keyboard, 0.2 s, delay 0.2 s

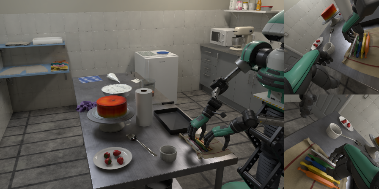R 300 710 1224, -2 100 -1, -93 -2 -37, 22, tips 15 29 124, 21 67 125, 4 66 125, -13 66 122, -28 69 110. L 349 649 1051, -13 99 6, 91 14 -39, 60, tips 15 -10 124, 21 -84 125, 4 -85 125, -13 -85 121, -28 -87 109. Base. Camera 1594, 0 34 94, 100 1 0

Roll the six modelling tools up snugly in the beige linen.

R> f4 thumb -1 -4 1 index 0 1 1 middle 0 2 0 L> x1
